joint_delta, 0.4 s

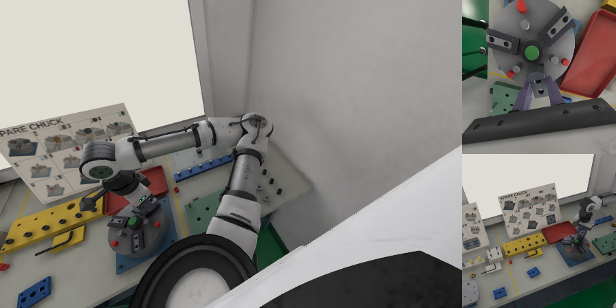R joints 46 93 -81 136 98 -95 -30, 545 121 973, 0 -1 -100, 86 51 0, 30. Torso joints 662. Base. Head -26 49. Camera 241 -34 1451, 59 -29 -75, -44 -90 0

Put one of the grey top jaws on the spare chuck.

R501497494499493502498470 B500500500
